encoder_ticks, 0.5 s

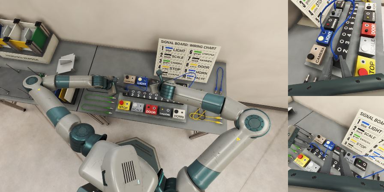R joints 117 18 -103 120 -102 56 -114, 550 91 269, 41 40 -82, 70 -71 0, 24. L joints 58 80 -75 137 -114 48 -165, 480 292 67, 41 -41 -81, -71 -70 0, 25. Torso joints 712. Base. Camera 150 -53 1157, 30 17 -94, 50 -87 0
3379,2257,880,3416,885,2685,747,24,2713,2964,1195,3604,749,2594,170,25,712,0,0,2048

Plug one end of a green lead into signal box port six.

3380,2258,881,3417,885,2685,748,24,2758,3067,1244,3634,930,2606,166,28,713,0,0,2048
